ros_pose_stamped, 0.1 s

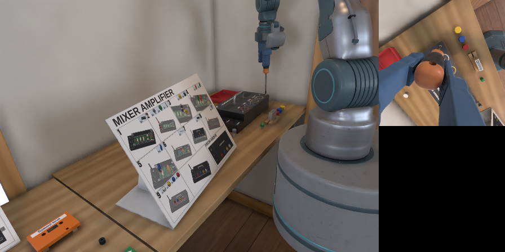R 406 -407 1025, 1 -9 -100, -69 72 -7, 31. Base. Camera -46 691 1282, 58 -69 -43, -78 -62 -7
pose: {position: {x: 0.4064, y: -0.4068, z: 1.0251}, orientation: {x: 0.372, y: -0.927, z: 0.042, w: 0.014}}
gripper: {position: 0.0306}
base: {forward: 0.0000, left: 0.0000, turn_left: 0.000}

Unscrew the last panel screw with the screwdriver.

pose: {position: {x: 0.4013, y: -0.4072, z: 1.0226}, orientation: {x: 0.604, y: -0.796, z: 0.032, w: 0.028}}
gripper: {position: 0.0225}
